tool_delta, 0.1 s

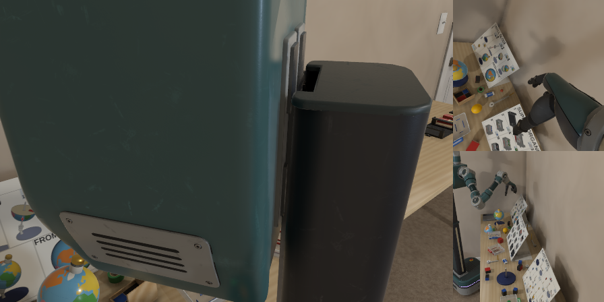R -151 233 812, 0 100 0, -96 0 29, 96, tips 15 -12 123, 24 105 124, 6 106 125, -10 40 67, -22 38 61. Base. Camera 709, -1 44 90, 100 2 0

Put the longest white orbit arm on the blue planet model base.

R501500505500500503487t500511501i500486501m500489500r500500500l500501498 B500500500
